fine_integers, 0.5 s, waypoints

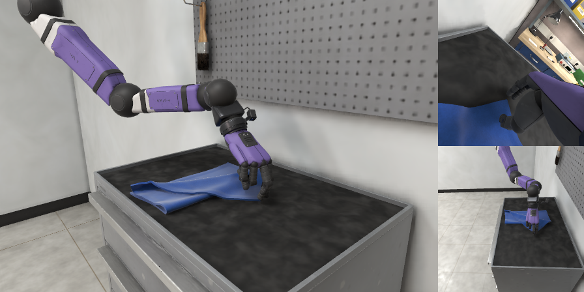R 615 266 26, -4 0 -100, 100 -4 -4, 42, tips 14 19 122, 23 76 123, 7 76 123, -8 31 78, -18 32 70. Base. Camera 1088 -210 321, -76 60 -27, 62 78 -2
61464,26591,2649,-22438,-21519,433,4183,1445,1899,12249,2333,7563,12306,663,7602,12308,-844,3118,7790,-1828,3219,7010,0,0,0

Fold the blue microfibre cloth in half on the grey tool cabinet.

61471,26580,1299,-22435,-21526,382,4084,1542,1998,12145,2328,7616,12287,587,7652,12309,-856,3102,7673,-1826,3188,6944,-23,-2,0
